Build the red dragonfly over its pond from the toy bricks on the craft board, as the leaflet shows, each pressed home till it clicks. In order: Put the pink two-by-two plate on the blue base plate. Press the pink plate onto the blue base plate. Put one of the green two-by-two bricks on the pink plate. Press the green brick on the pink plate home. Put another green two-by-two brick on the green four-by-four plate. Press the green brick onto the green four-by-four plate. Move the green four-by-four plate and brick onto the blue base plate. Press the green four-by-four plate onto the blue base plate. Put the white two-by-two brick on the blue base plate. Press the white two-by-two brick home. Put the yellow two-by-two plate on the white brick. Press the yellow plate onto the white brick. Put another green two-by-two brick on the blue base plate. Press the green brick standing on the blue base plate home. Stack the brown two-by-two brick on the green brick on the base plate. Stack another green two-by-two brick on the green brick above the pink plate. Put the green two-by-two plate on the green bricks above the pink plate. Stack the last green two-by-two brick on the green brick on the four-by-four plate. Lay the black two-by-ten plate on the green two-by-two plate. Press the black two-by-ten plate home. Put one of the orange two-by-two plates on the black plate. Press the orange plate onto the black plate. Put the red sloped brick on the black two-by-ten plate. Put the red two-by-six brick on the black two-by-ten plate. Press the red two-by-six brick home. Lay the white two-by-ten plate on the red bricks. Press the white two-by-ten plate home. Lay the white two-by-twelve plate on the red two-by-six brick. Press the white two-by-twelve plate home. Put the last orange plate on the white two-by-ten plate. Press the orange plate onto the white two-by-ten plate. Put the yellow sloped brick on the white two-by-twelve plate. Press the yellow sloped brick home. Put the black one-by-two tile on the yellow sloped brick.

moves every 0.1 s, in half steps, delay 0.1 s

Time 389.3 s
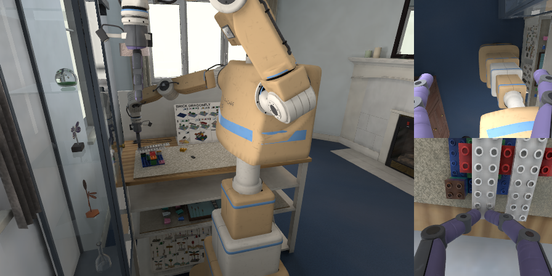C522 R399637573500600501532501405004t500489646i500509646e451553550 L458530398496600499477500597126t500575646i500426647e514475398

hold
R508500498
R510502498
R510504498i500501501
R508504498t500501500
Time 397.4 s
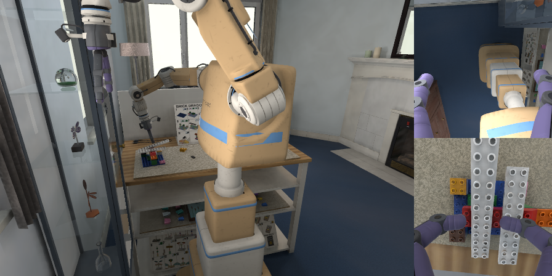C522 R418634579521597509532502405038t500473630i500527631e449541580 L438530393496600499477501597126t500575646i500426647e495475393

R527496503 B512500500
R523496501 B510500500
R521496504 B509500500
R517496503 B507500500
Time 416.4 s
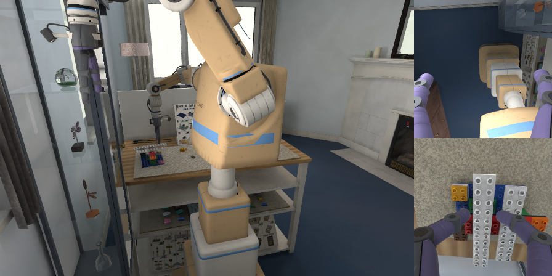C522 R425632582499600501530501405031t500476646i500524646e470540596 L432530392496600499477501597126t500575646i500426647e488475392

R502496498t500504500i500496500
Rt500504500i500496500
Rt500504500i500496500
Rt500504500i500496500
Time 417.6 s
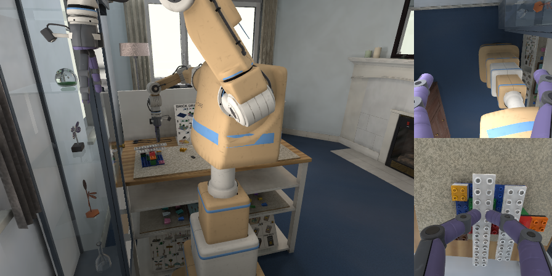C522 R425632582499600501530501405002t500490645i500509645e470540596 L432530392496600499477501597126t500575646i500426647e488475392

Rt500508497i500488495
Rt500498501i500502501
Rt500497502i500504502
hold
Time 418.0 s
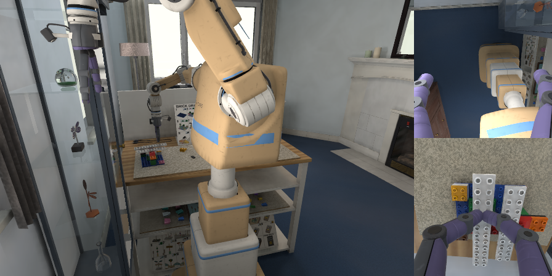C522 R425631582499600501530501405000t500491645i500507645e470540596 L432530392496600499477501597126t500575646i500426647e488475392

hold
hold
R489500494
R473506489502500500500
R462508485
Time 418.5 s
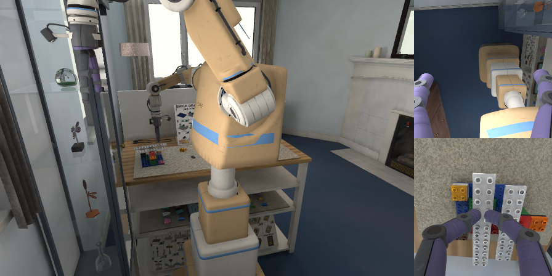C522 R424632581499600501530501405003t500490646i500509646e469540596 L432530392496600499477501597126t500575646i500426647e488475392

R460508484
R467508487500500500500
R478508490
R489510494
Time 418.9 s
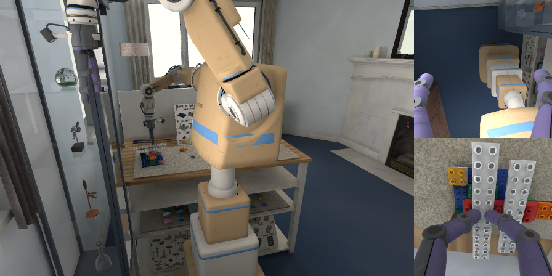C522 R416634579500600501530501405003t500490646i500509646e460539592 L431531392496600499477501597126t500575646i500426647e488475392

R498510498
R502512500
R502516500
Ri500501501
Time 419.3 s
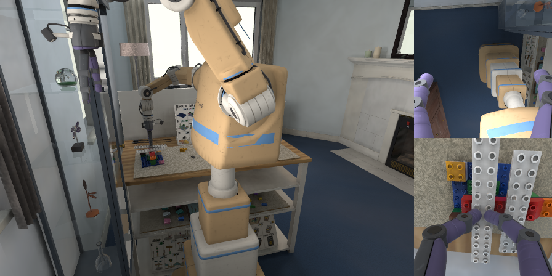C522 R414636578500600501530501405002t500490646i500509646e458540590 L432530392496600499477500597126t500575646i500426647e488475392

R504508499
R504498499
R504488499t500498501
R504482497
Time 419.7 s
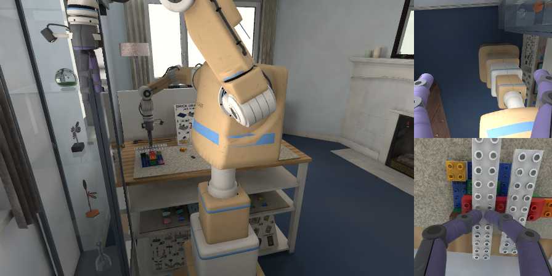C522 R414637578500600502530502405002t500491646i500509646e457540590 L432531392496600499477500597126t500575646i500426647e487475392

R504480497
R504484497t500501500
Rt500501500
hold
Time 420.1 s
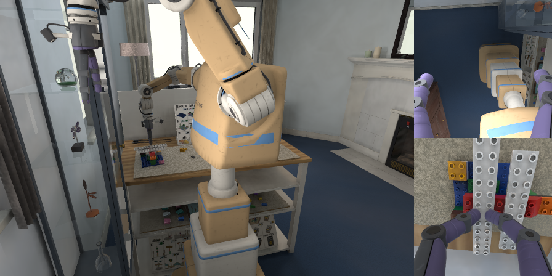C522 R414634578500600501530501405004t500489646i500510647e459539591 L432530392496600499477501597126t500575646i500426647e488475392

hold
R504488499
R504480497
R504482497
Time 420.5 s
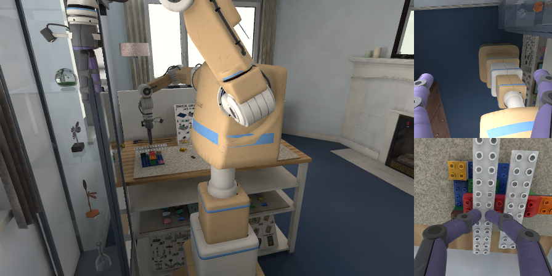C522 R414633578500600501530501405003t500490646i500510647e459539591 L432530392496600499477501597126t500575646i500426647e488475392

hold
hold
R502496500
Rt500499500
Rt500490503i500509503
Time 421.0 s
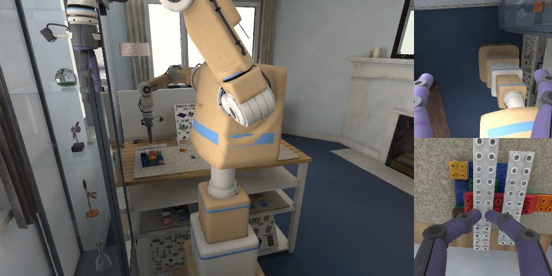C522 R414632578500600501530501405003t500490646i500510647e459539591 L432530392496600499477501597126t500575646i500426647e488475392

Rt500473506i500530506
Rt500453504i500550503
Rt500449497i500553496
Ri500537493
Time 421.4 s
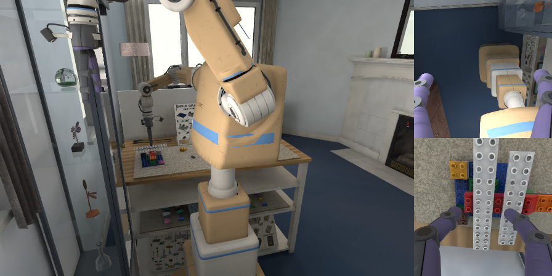C522 R414631578500600501530501405077t500453653i500546653e459539591 L432530392496600499477501597126t500575646i500426647e488475392

Rt500480494
Ri500508498
hold
Rt500499500i500501500
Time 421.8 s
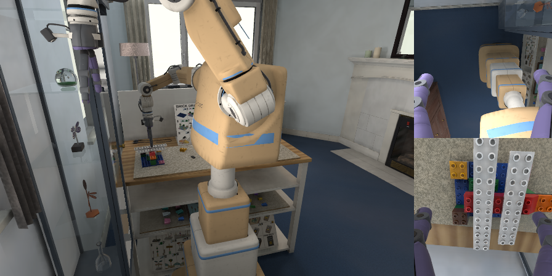C522 R414631578500600501530501405126t500425646i500574647e459539591 L432530392496600499477501597126t500575646i500426647e488475392

R504496499500502500500t500507500i500493500
R516488509500506500500t500514500i500488500
R533484520500512500500t500512500i500489500
R554494534500522500500t500510500i500489500
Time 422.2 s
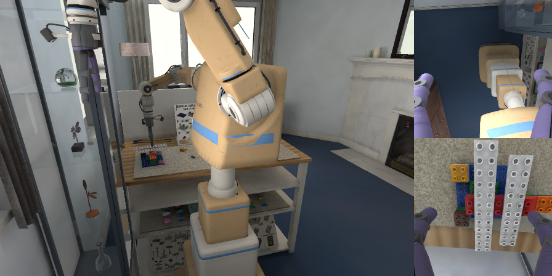C522 R416630580500600501527501404114t500435646i500565647e461539592 L432530392496600499477500597126t500575646i500426647e488475392

R570508543500530500500t500507500i500489500
R580516551500534500500i500489500
R585518556500536500500t500505500i500489500e582514520
R587518555500538500500t500506500i500489498e583518515
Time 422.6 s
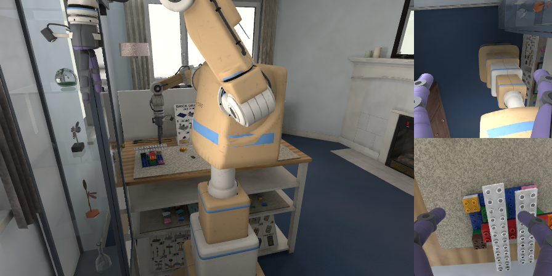C522 R431633589500600501506501400092t500443646i500552647e474540597 L432530392496600499477500597126t500575646i500426647e488475392

R584518552500538500500t500507500i500489494e580520510
R587518555500538500500t500508500i500488488
R586518558500536500500t500508498i500488486
R588518559502538500500t500508495i500494492
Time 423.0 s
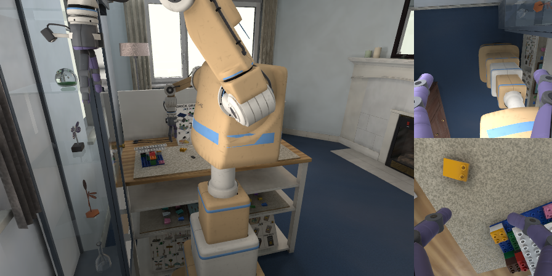C522 R449637601501600501479501402067t500452646i500536638e492543600 L432530392496600499477500597126t500575646i500426647e488475391

R586518558502538500500t500508492i500497495
R583518556502538500500t500509489i500498498e558508492
R585518556500538500500t500511491i500499499e555512489
R586518558500538502500t500510499i500491497e552512487
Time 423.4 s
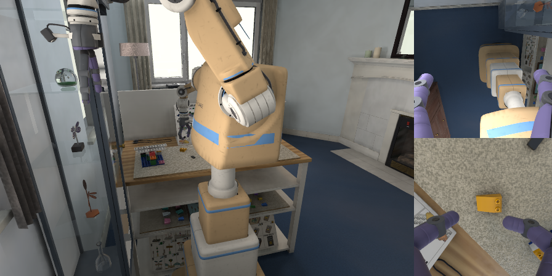C522 R467642613501600501453501412050t500464636i500531631e507544599 L432531392496600499477501597126t500575646i500426647e487476392

R585518556502536502500t500499500i500499499e539508490
R587518555502538500500t500498496i500501500e534512489
R585516556502538500500t500499495
R576516552502534500500t500502498i500498499
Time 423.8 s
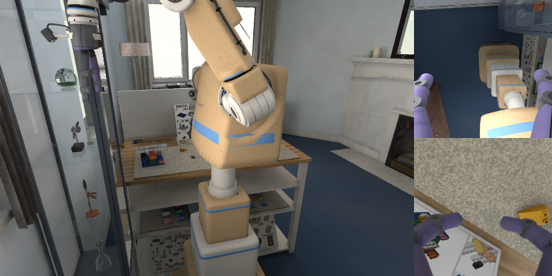C522 R484646624501600500431501428045t500468632i500529630e516546596 L432531392496600499477500597126t500575646i500426647e487475392

R566516543502528500500t500505501i500489496
R545520527502518500500t500499500i500499500
R530524516500512500500t500500498i500504501
R514514507i500507502
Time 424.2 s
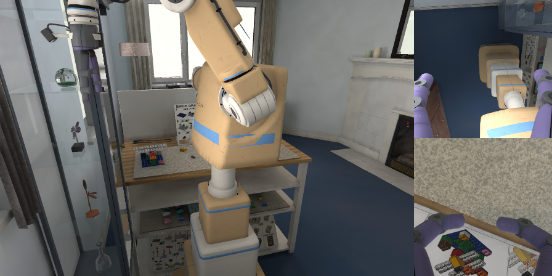C522 R496651632501600500419501441038t500470631i500524629e518549595 L432531392496600499477500597126t500575646i500426647e487476392

Rt500500499i500504501
hold
hold
R502498498 B496500500
B485500500
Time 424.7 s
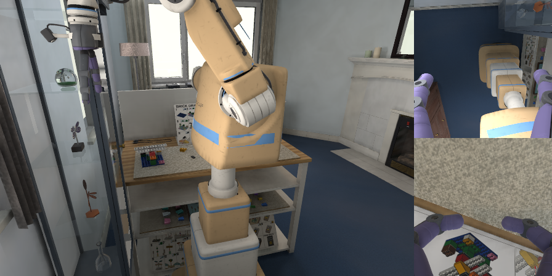C522 R497652633501600500418501442044t500469630i500530630e517551595 L432531392496600499477500597126t500575646i500426647e487476392

B469500500
B455501500
B447501500
B443501500
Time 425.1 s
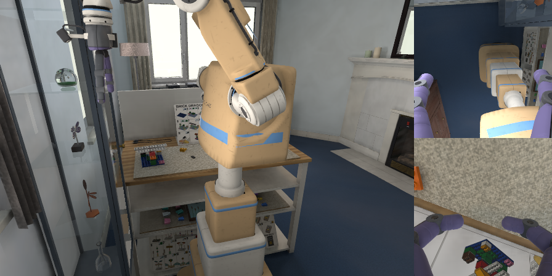C522 R508652635501600500418501442044t500469630i500530630e528551597 L442530394496600499477501597126t500575646i500426647e499475394

B447501500
B457501500
B470500500
B487500500
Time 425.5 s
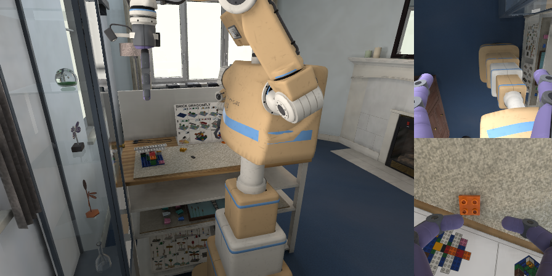C522 R529653640501600500419501442044t500469630i500530630e549551602 L465530399496600498477501597126t500575646i500426647e519476399

hold
hold
hold
hold
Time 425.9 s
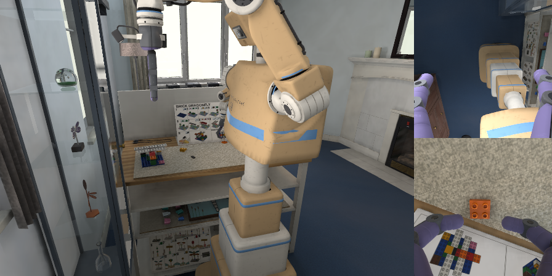C522 R531652641501600500419501442044t500469630i500530630e552551603 L466531400496600499477501597126t500575646i500426647e522476400

hold
hold
hold
hold
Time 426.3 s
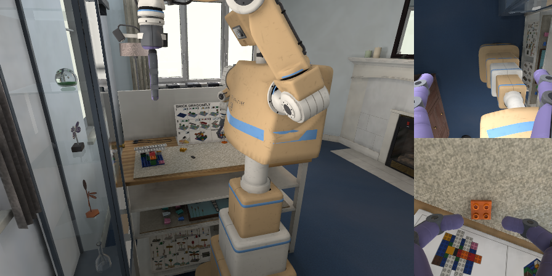C522 R532652641501600500418501442044t500469630i500530630e552551603 L467530400496600499477500597126t500575646i500426647e522476400

R502496498
hold
R502506502
R501520506500498500500
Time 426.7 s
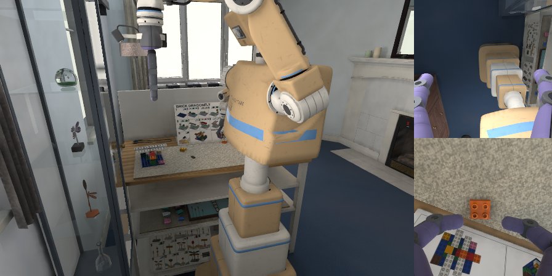C522 R532652641501600500419501442044t500469630i500530630e552551603 L467531400496600499477501597126t500575646i500426647e522476400

R498532509500496500500
R499536506e473542496
R500534502
R504526499
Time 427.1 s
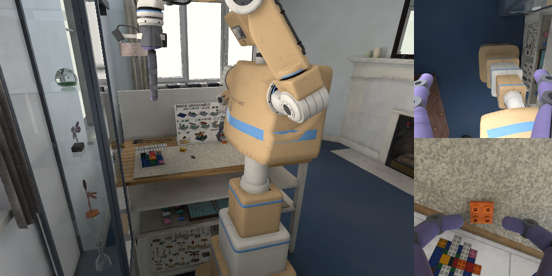C522 R531659642501600500420501441044t500469630i500530630e547557603 L467531400496600499477500597126t500575646i500426647e522476400

R502514500502498502500
hold
hold
Rt500503501i500500501
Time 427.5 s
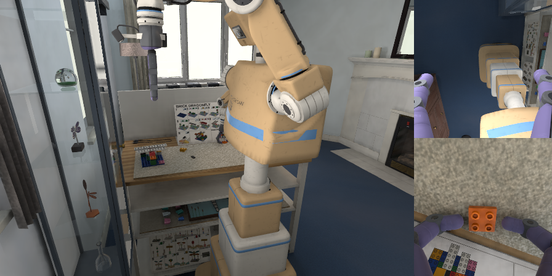C522 R531663643501600501420501440044t500469630i500529630e546560602 L467531400496600499477500597126t500575646i500426647e522476400

Rt500514501i500489501
Rt500514500
Ri500488500
Rt500496499i500500499
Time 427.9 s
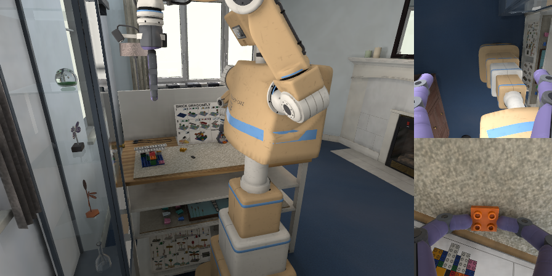C522 R531663643501600501420501440027t500480631i500523631e546560602 L467531400496600499477500597126t500575646i500426647e522476400

Rt500497498i500497497
Rt500500498i500494497
hold
Rt500505499i500493498
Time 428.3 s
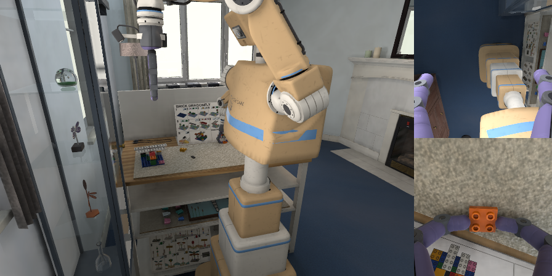C522 R531663643501600501420501440027t500477629i500521629e545560602 L467531400496600498477501597126t500575646i500426647e522476400

Ri500494499
Rt500505499i500494499
R502492498e500506500
R501480496e510500500
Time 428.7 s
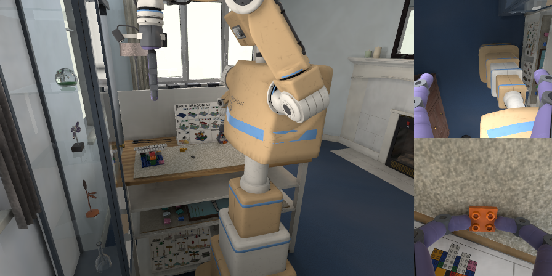C522 R531663643501600501420501440026t500478629i500521630e546560602 L467531400496600499477500597126t500575646i500426647e522476400

R494468491500502500500t500505499i500493498e516488501
R477460480e520480500
R456458466500504500500t500505498i500492497
R435464452498506500500
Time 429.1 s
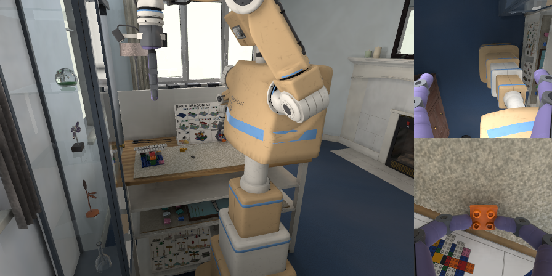C522 R528657640501600501419502441025t500479630i500521630e550558602 L467531400496600498477501597126t500575646i500426647e522476400

R419470443498508500500
R409474437500508500500
R409476435500508500500
R407474434498508502500
